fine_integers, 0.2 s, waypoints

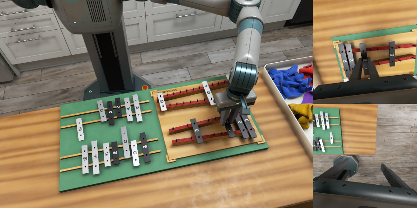R 480 -363 1141, 0 0 -100, 0 -100 0, 128. L 607 530 888, 0 0 -100, 15 -99 0, 21. Base. Camera 1095 259 1727, -57 1 -82, 6 100 -3
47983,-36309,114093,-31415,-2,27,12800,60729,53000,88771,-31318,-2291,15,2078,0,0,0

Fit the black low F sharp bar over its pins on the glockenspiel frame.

47975,-36304,114093,-31403,-2,35,12800,60732,52968,88687,-31317,-2289,-3,0,1,0,1
